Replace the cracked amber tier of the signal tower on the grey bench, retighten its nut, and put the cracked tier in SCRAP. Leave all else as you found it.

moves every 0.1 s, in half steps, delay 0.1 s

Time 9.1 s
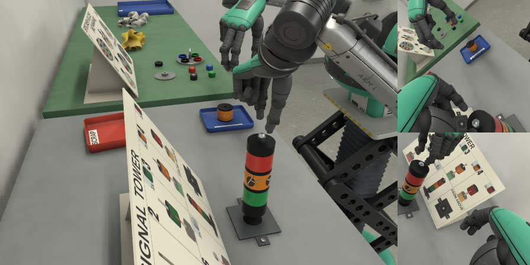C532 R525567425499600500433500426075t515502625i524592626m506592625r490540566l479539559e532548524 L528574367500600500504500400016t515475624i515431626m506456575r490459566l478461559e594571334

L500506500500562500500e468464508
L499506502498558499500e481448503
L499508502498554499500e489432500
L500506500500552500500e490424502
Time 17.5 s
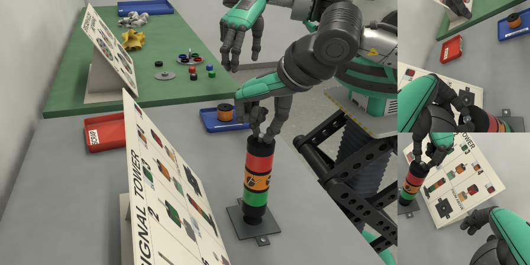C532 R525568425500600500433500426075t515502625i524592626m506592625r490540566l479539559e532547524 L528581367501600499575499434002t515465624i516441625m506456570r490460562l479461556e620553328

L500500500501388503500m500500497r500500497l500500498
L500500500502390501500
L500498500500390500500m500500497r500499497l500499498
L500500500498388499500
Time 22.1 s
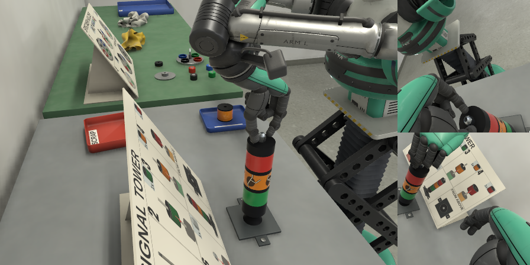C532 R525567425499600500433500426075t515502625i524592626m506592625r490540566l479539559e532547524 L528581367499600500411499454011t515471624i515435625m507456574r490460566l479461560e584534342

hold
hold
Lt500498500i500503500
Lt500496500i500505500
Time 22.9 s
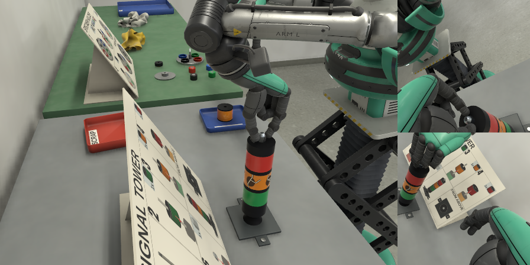C532 R525567425499600500433500426075t515502625i524592626m506592625r490540566l479539559e532547524 L528581367500600500410500456005t515468624i516440626m507456574r490460566l479461560e584533343

L500498500500486500500
L502498501500472500500t500495498i500505498
L500500500499446502500t501490497i501508496m500500497r500500497l501499498
L500500500499422502500t501493499i501505498e545508472
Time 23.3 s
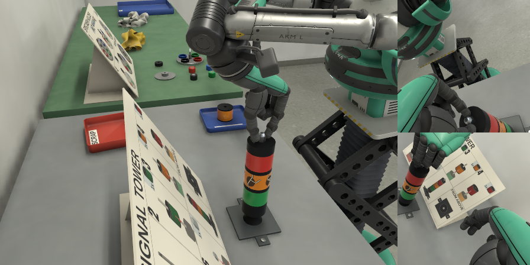C532 R525567425499600500433500426075t515502625i524592626m506592625r490540566l479539559e532547524 L528581367500600500416500446004t515469624i516443626m507456574r490460566l479461560e585533342

L500498500502402501500m500500497r500500497l501500497
L500498500502392501500t501494499i501506498m500500497r500500497l500500498
L501498498502388501500t501493498i501508497m500500497l500500498
L501498498502386501500t501491498i501509497m500500497r500500497l500500498
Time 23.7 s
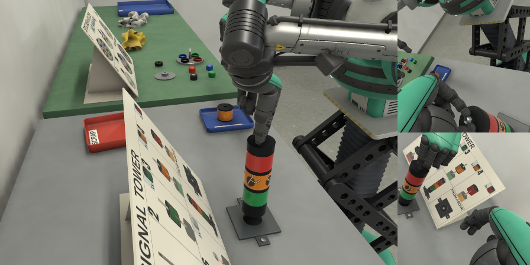C532 R525568425500600500433500426075t515502625i524592626m506592625r490540566l479539559e532547524 L528581367500600499470499405003t515467624i516442626m507456571r490460562l479461557e598537334

L503498499502386501500t502491497i502510496m500500497r500500497l501499498
L503498499501386503500t502490497i502512496m500500497l501499498
L500500500499386502500m500500497r500499497l500499498
L502498501499388502500m500500497l500500498
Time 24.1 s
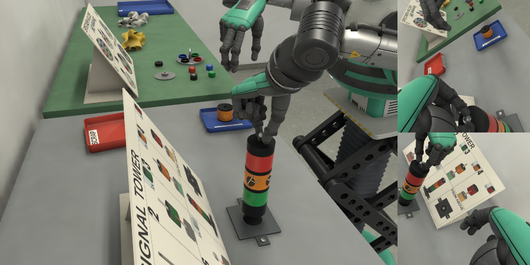C532 R525568425500600500433500426075t515502625i524592626m506592625r490540566l479539559e532547524 L528581367501600500553499415002t514466624i517442625m507456567r490460559l479460554e618549329

L502498501499390502500l500499498
L500500500499390502500
L500500500499390502500t503491497m500499499r500499499l500499499
L502498501499388502500
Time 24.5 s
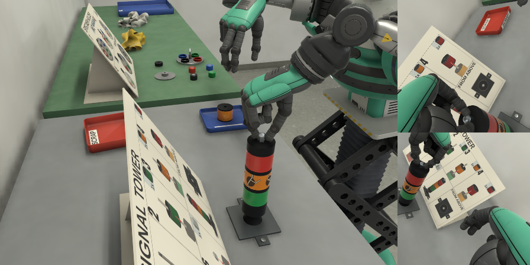C532 R525568425500600500433500426075t515502625i524592626m506592625r490540566l479539559e532547524 L528581367501600500598499483002t514465624i517442626m507456564r490459557l479459552e625555328

L502498501498386499500e442436507
L502498501498386499500i501512496r499499499
L503498499498386499500
L502500501498388499500e405414540
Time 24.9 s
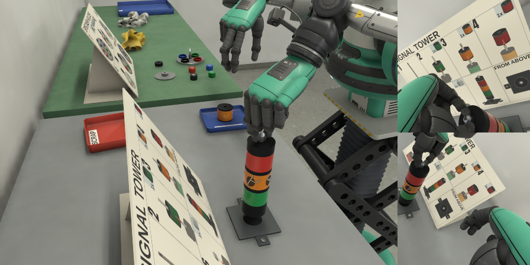C532 R525568425499600500433500426075t515502625i524592626m506592625r490540566l479539559e532547524 L528581367500600502578499563002t515465624i516442626m507455563r490458556l478459551e615544329

L502498501496396498500e413420546
L502498501496412498500
L502498501499446497500
L502498501499480497500
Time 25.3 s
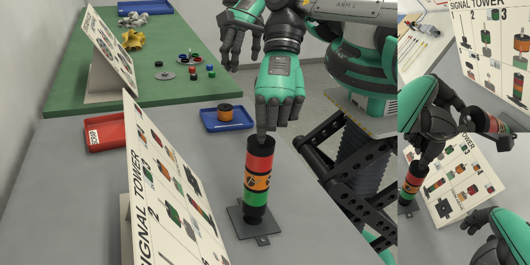C532 R525567425499600500433500426075t515502625i524592626m506592625r490540566l479539559e532547524 L528581367499600500513500599002t516465624i516442626m507455563r490458556l478459551e597529338

hold
Lt500494499i501509497r500499500
Lt500497499i501506498
Lt500499500i501502500r501500500
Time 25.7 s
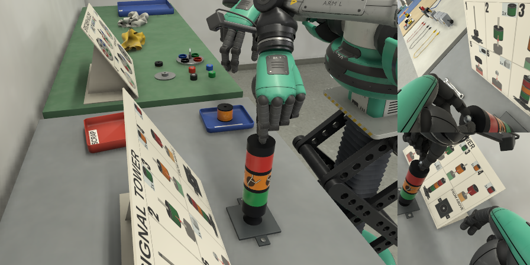C532 R525568425499600500433500426075t515502625i524592626m506592625r490540566l479539559e532547524 L528581367500600500504500600002t516466624i516442626m507455563r490457556l478459551e595528339

L502500501500504500500t500500499i500499500r500501500
L502500501500526500500t500501500
L500498500500552500500t500502500i499499500r499500500e540516479
L500498500500578500500t500503500i500498499
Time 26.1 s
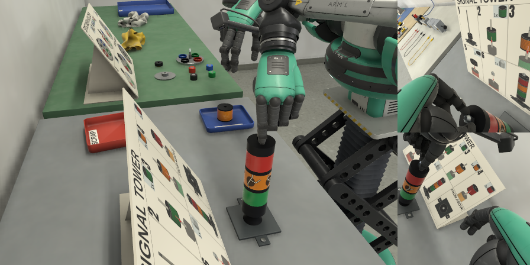C532 R525568425500600500433500426075t515502625i524592626m506592625r490540566l479539559e532547524 L528581367500600500524500597005t516467624i516440626m507455563r490458556l478459551e599530337

L502498501500598500500t500504500i499496499
L502498501500606500500t500502500i500496499
L500498500499608502500
L500498500501608503500i500498500m500500502r500501502l500501501
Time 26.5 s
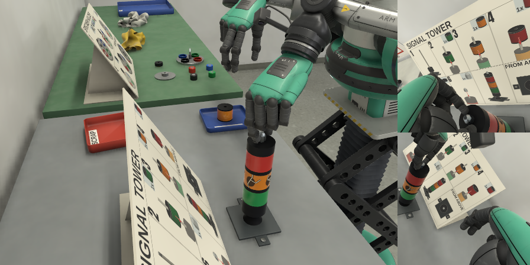C532 R525567425499600500433500426075t515502625i524592626m506592625r490540566l479539559e532547524 L528581367501600500579499561010t516470624i515436625m507455563r489458556l478459551e612541330

L500500500502606501500m500499504r500500504l501503503
L500500500500606500500t500501500m500502507r500501503l501502505
L500500500502608501500m499501504r500501506l501501503
L501498498502608501500m499503505l500500502
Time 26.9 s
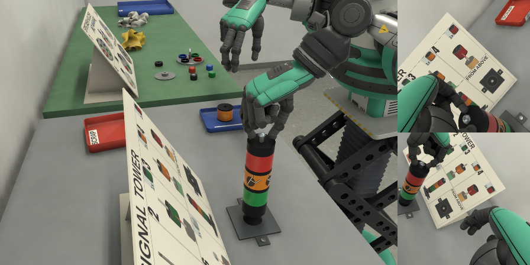C532 R525567425499600500433500426075t515502625i524592626m506592625r490540566l479539559e532547524 L528581368501600499597499475011t516471624i515435625m507456569r490459561l479461555e625555328

L499498497502608501500m500501504r500501505l500500502
L500500500503608499500r500500502
L499500502503608499500r500500502l501500502e439450508
L499498502501608498500m500499501l501500502
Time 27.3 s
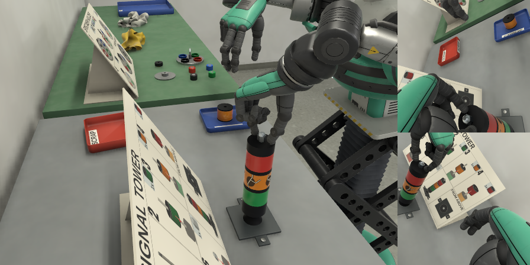C532 R525567425499600500433500426075t515502625i524592626m506592625r490540566l479539559e532547524 L528581367500600499557499418010t516471624i515434625m507458573r490460565l478461557e620551328

L500496500500606500500m499499501
L499500502501608498500l500500502e411454528
L499500502501608498500m500499501
L500500500499608497500
